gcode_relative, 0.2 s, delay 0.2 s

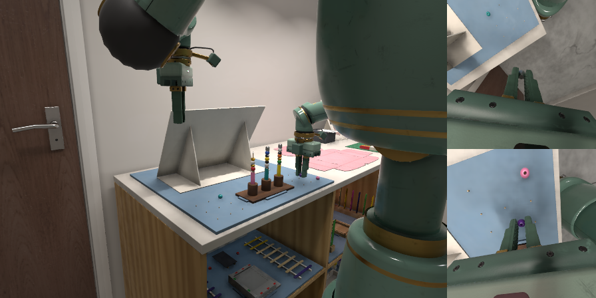R 422 -231 844, 0 0 -100, -100 -8 0, 14. L 401 247 1074, 0 0 -100, -78 63 0, 12. Base. Camera -174 499 1142, 81 -53 -23, -55 -84 0

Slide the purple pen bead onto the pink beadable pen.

T1 G91 G1 X-5.2 Y9.3 Z40.0 A-0.1 B0.0 C-0.1 S11.3
T2 G91 G1 X0.0 Y0.0 Z0.0 A0.0 B0.0 C0.0 S9.5
